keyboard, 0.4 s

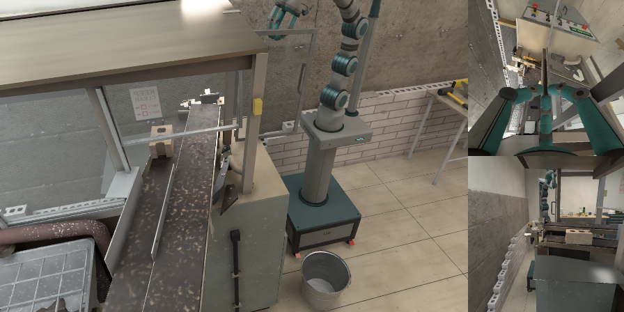R 164 482 1432, -44 86 -25, 5 -26 -97, 12, tips 0 -16 179, 13 7 178, -14 8 179. Camera 1965, -1 62 78, 100 2 0

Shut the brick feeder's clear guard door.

> d53 f9 s76 k2 q10 j3
